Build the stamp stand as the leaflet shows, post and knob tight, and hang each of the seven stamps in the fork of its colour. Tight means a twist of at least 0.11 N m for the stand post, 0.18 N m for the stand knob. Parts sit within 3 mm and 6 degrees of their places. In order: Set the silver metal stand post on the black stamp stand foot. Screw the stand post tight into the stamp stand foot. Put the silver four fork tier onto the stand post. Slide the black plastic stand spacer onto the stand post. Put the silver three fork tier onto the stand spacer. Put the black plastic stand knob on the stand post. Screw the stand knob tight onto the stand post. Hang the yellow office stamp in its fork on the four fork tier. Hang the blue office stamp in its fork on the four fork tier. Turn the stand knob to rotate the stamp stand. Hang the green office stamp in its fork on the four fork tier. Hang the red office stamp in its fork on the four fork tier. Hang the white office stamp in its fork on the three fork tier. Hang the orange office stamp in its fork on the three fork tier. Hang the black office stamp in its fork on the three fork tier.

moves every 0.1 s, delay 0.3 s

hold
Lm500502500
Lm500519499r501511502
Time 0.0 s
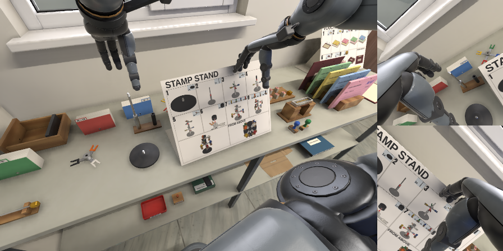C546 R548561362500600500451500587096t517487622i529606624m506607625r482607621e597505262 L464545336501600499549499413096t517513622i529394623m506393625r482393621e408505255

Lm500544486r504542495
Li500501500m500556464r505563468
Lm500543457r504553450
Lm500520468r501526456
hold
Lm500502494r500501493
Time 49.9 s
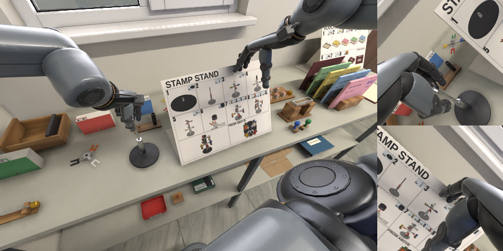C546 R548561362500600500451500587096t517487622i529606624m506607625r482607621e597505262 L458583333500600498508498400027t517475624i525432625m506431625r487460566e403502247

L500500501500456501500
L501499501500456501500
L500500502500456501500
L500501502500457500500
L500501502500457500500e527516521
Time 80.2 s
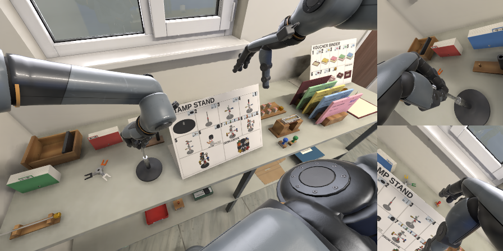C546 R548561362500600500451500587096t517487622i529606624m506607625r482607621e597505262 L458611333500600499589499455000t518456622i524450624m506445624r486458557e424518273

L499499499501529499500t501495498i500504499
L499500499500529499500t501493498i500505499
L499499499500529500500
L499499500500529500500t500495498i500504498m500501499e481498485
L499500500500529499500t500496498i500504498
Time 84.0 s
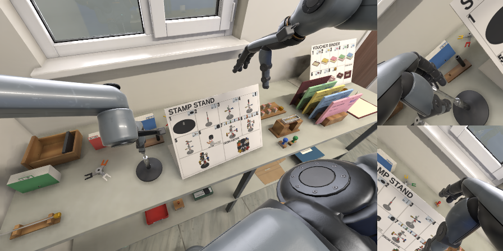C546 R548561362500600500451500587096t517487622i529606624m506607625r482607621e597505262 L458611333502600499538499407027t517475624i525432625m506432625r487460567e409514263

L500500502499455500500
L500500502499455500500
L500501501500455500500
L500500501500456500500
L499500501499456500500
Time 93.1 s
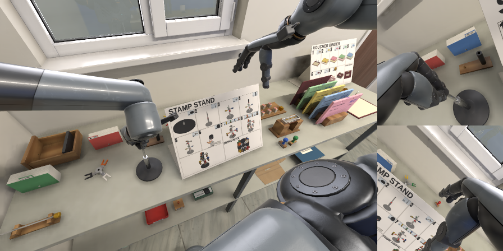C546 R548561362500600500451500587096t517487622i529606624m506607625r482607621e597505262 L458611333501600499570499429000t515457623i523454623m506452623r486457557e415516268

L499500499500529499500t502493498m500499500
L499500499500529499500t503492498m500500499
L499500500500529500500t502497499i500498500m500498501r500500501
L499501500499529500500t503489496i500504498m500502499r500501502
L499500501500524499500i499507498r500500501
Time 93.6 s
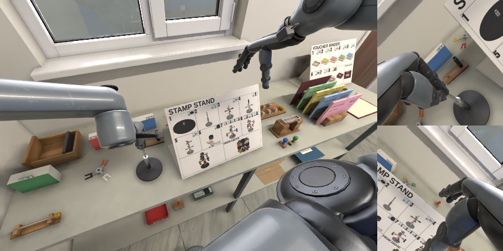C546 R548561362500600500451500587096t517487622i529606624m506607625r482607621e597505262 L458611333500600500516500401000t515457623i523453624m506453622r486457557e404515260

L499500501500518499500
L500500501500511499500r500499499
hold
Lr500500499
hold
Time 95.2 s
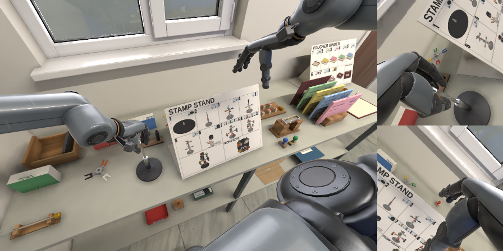C546 R548561362500600500451500587096t517487622i529606624m506607625r482607621e597505262 L458611332501600500465500406027t517474624i525432625m506430625r487460565e394522253

L499500500
L499499500499500500500
L499499500499493500500
L500499499499484501500e516482507
L502500499499473501500e521482511
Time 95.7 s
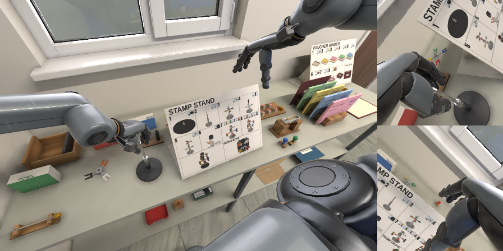C546 R548561362500600500451500587096t517487622i529606624m506607625r482607621e597505262 L458611332501600500465500406026t517474624i525431624m506432625r487459567e394522253

L503499501500463501500
L502499502500457501500
L501499502500455501500
L501500502500455501500
L501500501500455501500
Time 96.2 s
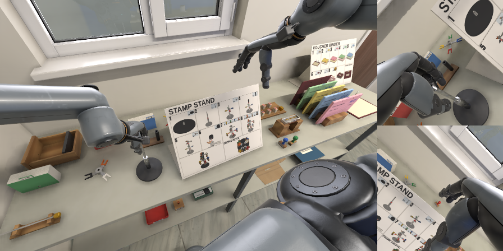C546 R548561362500600500451500587096t517487622i529606624m506607625r482607621e597505262 L458611332501600498503498400026t517474624i525432624m506432625r487459567e402515258

L502500501500455501500
L502500502500455501500
L501501502500455501500
L500501501499455501500
L499500501499455500500e523520515
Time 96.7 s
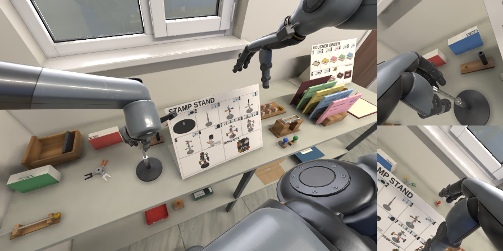C546 R548561362500600500451500587096t517487622i529606624m506607625r482607621e597505262 L458611334502600499578498437026t517474624i525432624m506432625r487459567e418516270

L499500502500455500500
L499500501500455501500
L498500501500456501500
L498500501500456500500
L498501501500456500500
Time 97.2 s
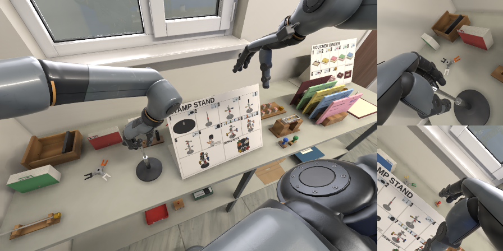C546 R548561362500600500451500587096t517487622i529606624m506607625r482607621e597505262 L457611334501600500598499519026t517474624i525432624m506432625r487459567e431527278

L498501500500456500500
L498500500500456500500
L498500500500455500500
L497500499500455500500
L497500499500456500500
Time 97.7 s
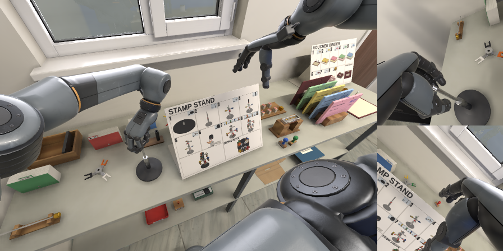C546 R548561362500600500451500587096t517487622i529606624m506607625r482607621e597505262 L456611334500600500550500586026t517474624i525432624m506432625r487459567e435541282

L497500499500456500500
L498500498500455500500
L499500498500455500500
L499499498500455500500e456496480
L499499497500455500500
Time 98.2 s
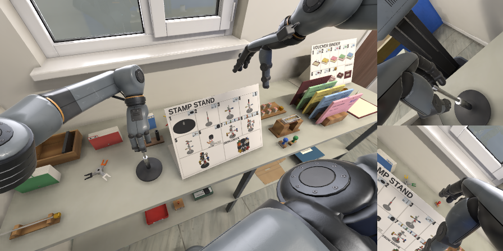C546 R548561362500600500451500587096t517487622i529606624m506607625r482607621e597505262 L456611334500600500468500595026t517474624i525432624m506432625r487459567e425549280

L499500497501456500500
L500501497501455500500
L501499498501455500500
L501499498501456500500e472483470
L501499498501456500500
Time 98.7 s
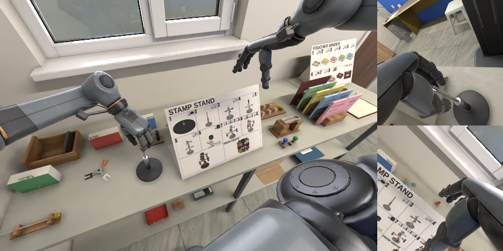C546 R548561362500600500451500587096t517487622i529606624m506607625r482607621e597505262 L455611333498600499407499537026t517474624i525432624m506432625r487459567e402548268

L502500497501455500500
L502500498501461500500
L502499498501471500500
L501499499501482500500
hold
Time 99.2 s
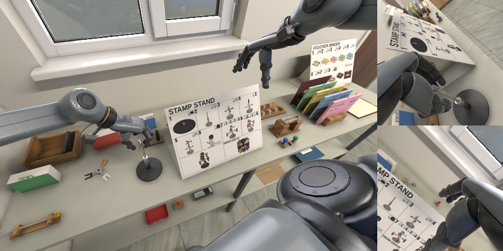C546 R548561362500600500451500587096t517487622i529606624m506607625r482607621e597505262 L456611332499600498411498454026t517474624i525432624m506432625r487459567e389538254

hold
hold
hold
Lt500499500i500499501m500501500
Lt500495500i500503501m500505500
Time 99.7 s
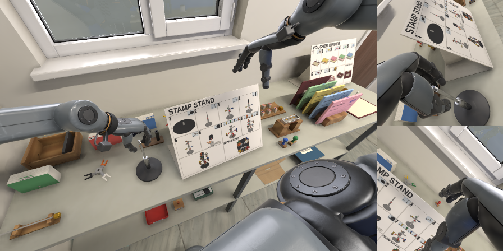C546 R548561362500600500451500587096t517487622i529606624m506607625r482607621e597505262 L456611332500600498429499430026t517474624i525432624m506432625r487459567e390528252

Li500504500m500505500
Lt500495500i499506500m500505500
Lt500495500i499506500m500506500
Lt500495500i499505500m500505500
Lt500495500i499506500m500506500
Lt500495500i499506500m500506500
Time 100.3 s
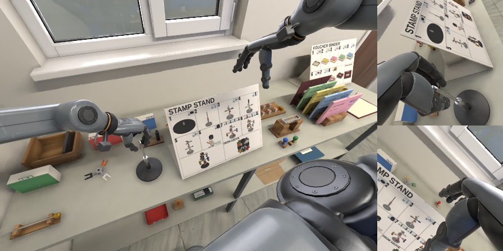C546 R548561362500600500451500587096t517487622i529606624m506607625r482607621e597505262 L456611332500600499429499430019t517470624i525434625m506436625r487459567e390528252

Lt500495500i499506500m500506500
Lt500495499i499507499m500506499
Lt500498499i500503499m500502499
Lt501495498i500504498m500503498r500500499
Lt501490496i500506497m500505497r500500497
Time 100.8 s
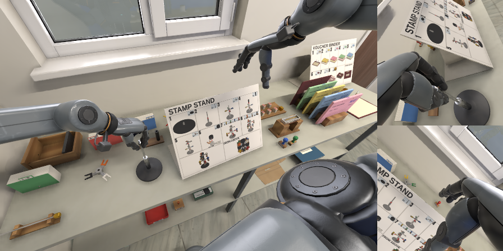C546 R548561362500600500451500587096t517487622i529606624m506607625r482607621e597505262 L457611332500600499429499430002t517462624i524443625m506445625r487459567e390528252

L500500499500504499500t501488496i499507497m500506497
L500500500500510499500r500500497
L499500500500517500500r500500497
L499500500500524500500r500500497
L499500501500528500500i499507498r500500497
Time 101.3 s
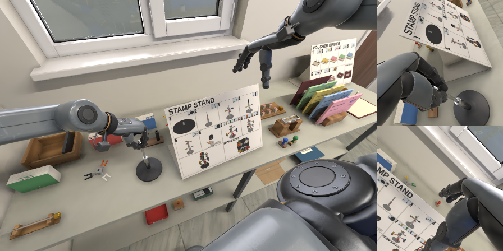C546 R548561362500600500451500587096t517487622i529606624m506607625r482607621e597505262 L457611332500600498426499433000t517459623i524446624m506447624r487459564e389530252

L500500501500529500500
L500500501500529500500r500500497
L500500501500529500500
L500500501500530500500
L500500501500529500500t500490497m500504498r500499498
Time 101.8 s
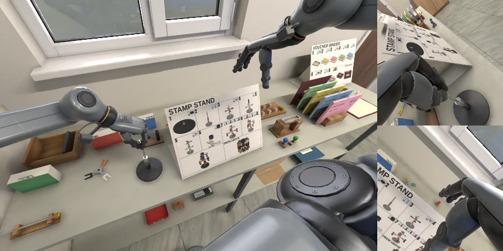C546 R548561362500600500451500587096t517487622i529606624m506607625r482607621e597505262 L456611332499600499403499476000t518458622i524446624m506449624r487459560e390542256

L501500501500529500500
L501500501500530500500
L501500501500530500500i500505498m500504498r500498499
L502500501500529501500
L502500501500529501500
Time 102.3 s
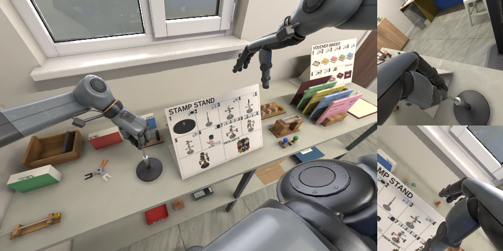C546 R548561362500600500451500587096t517487622i529606624m506607625r482607621e597505262 L455611333500600499405500531000t518456623i524448624m506449623r487458557e399548266

L502500501500530501500
L502500501500529501500
L502500500501529501500
L502500500501530501500
L502500500500530501500
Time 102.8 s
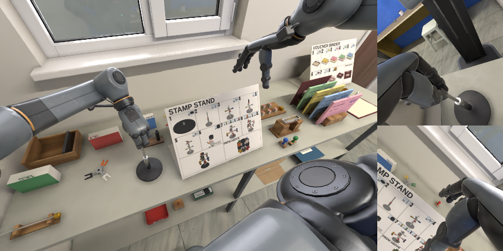C546 R548561362500600500451500587096t517487622i529606624m506607625r482607621e597505262 L455611333500600499436501577000t519456623i524448624m506450623r486457556e414550275

L502500501500529501500
L502500500501529501500
L502500500501530501500
L501500500500530501500
L502500500500530501500
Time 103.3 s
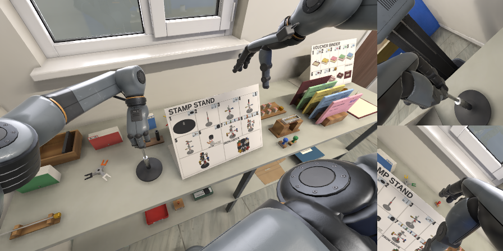C546 R548561362500600500451500587096t517487622i529606624m506607625r482607621e597505262 L456611334501600499481501598000t519456623i524448624m506451623r486457556e428550281

L502500499501530501500
L501500499501530500500
L501500499501530500500
L501500499501529501500e502480498
L501500499501529501500
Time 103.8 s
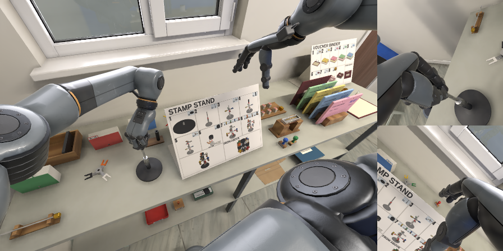C546 R548561362500600500451500587096t517487622i529606624m506607625r482607621e597505262 L456611334501600500542500591000t519456623i524448624m506451623r486457556e434545282

L501500499500530500500
L500500499500530500500
L500499499501530500500
L500499498501529500500
L500499498501529500500
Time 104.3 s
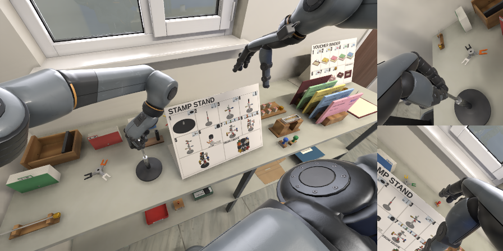C546 R548561362500600500451500587096t517487622i529606624m506607625r482607621e597505262 L457611334501600499584500555000t519456623i524448624m506451623r486457556e434535281

L500499499501530500500
L499499499501530500500
L499499498500529500500
L499499499500529500500
L499499499500529500500
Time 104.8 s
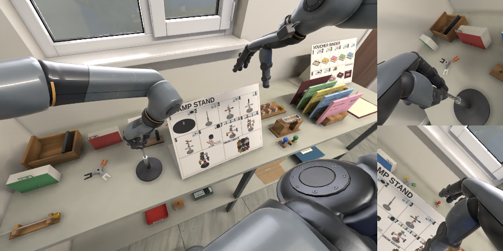C546 R548561362500600500451500587096t517487622i529606624m506607625r482607621e597505262 L458611334501600499600499501000t519456623i524448624m506451623r486457556e429525277

L499499499501529500500
L499499499501529500500
L498499499500529500500
L498499500500529499500
L498499500500529499500e481492486
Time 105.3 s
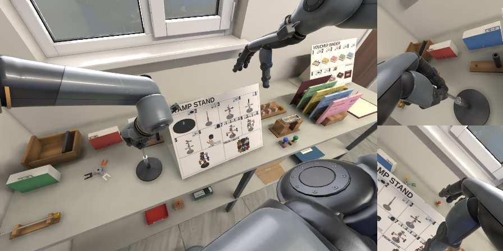C546 R548561362500600500451500587096t517487622i529606624m506607625r482607621e597505262 L458611333501600499585499448000t519456623i524448624m506451623r486457556e422518272

L498500500500529500500
L499500500500529500500
L499500499500529499500
L498500500500530499500
L498499500501530499500
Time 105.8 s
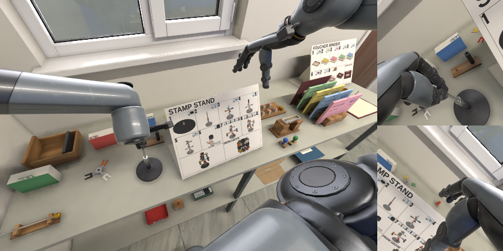C546 R548561362500600500451500587096t517487622i529606624m506607625r482607621e597505262 L458611333500600498545498411000t518456623i524448624m506451623r486457556e411515265

L499499500500529499500
L499500500500529499500
L499500501500525499500
L499500501500519499500
L499499502500512499500
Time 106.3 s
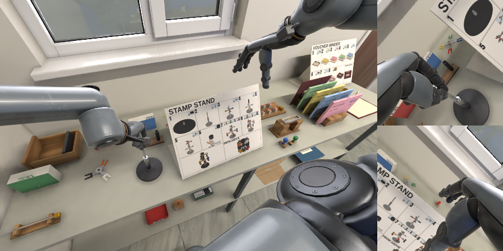C546 R548561362500600500451500587096t517487622i529606624m506607625r482607621e597505262 L458611332500600498490498401000t518456623i524448624m506451623r486457556e400517257

hold
hold
L501500501
Lt500491496i500506498m500503499
Lt500494497i500503499m500501499r500501501
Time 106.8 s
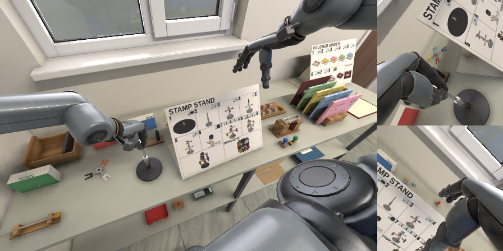C546 R548561362500600500451500587096t517487622i529606624m506607625r482607621e597505262 L457611332500600498465498406000t518456623i524448624m506451623r486457556e393522253

Lt499505500i501495500m500492501r500501505
Lt498515501i501486501m500485501r500503507
Lt499518501m500482502r500501506
Li501485501m500482502r500501505
R500500501 Li501488500m500485502r500501504
Li501489500m500489501r500501503
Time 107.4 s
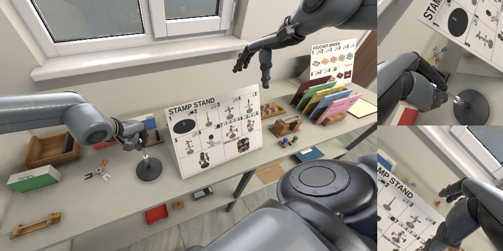C546 R548561362500600500451500587096t517487622i529606624m506607625r482607621e597505262 L457611332500600499465499406005t517464623i525442624m506444622r487459562e393522253

Li500495500m500496501
Li500502500m500503500
Li500504500m500505500
Li500504500
Lm500502500
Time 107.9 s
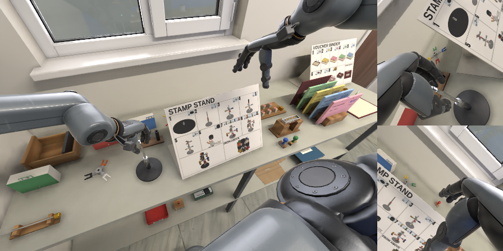C546 R548561362500600500451500587096t517487622i529606624m506607625r482607621e597505262 L457611332500600498465499406031t517475623i526427624m506426625r487460566e393522253

L500500500m500501500
L500499500
L501498500501500500500
L501498500501494501500e508489503
L501500500500485501500
L501500500500474500500e517485510
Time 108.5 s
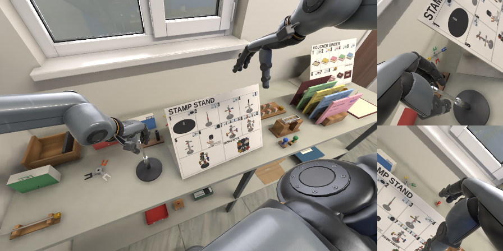C546 R548561362500600500451500587096t517487622i529606624m506607625r482607621e597505262 L457611332500600498466499406027t517475623i525432624m506432625r487460566e393522253

L501500501500464500500
L501499502501458501500
L501499501500455501500
L501499501500455500500
L500500501500455501500
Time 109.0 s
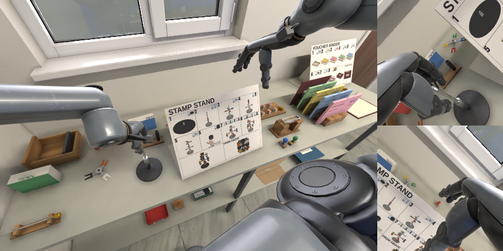C546 R548561362500600500451500587096t517487622i529606624m506607625r482607621e597505262 L458611333501600499510499401027t517475623i525432624m506432625r487460566e401516258

L500500501500455501500
L501500501500455501500
L500501501499454501500e530514519
L500500500499455500500
L499500500500455500500
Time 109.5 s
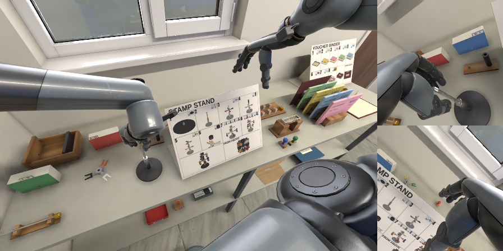C546 R548561362500600500451500587096t517487622i529606624m506607625r482607621e597505262 L457611334501600500582499443027t517475623i525432624m506432625r487460566e416518269

L499500500500455500500
L499500501500456500500
L499500501500456500500
L499501500500455500500
L499501500500456500500
